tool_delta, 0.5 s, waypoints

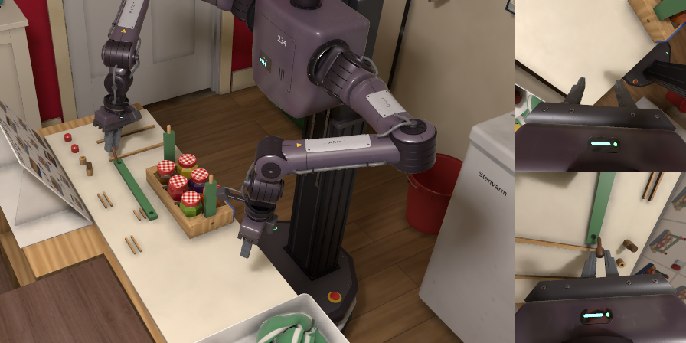R -336 1207 1526, -14 98 -13, -63 -19 -76, 15. L 61 1141 1107, -10 98 15, 31 -11 94, 55. Base. Camera 1280, 4 64 77, 100 -7 0

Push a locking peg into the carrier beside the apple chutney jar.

R572425507500582535485 L500500500500500500500 B500500500
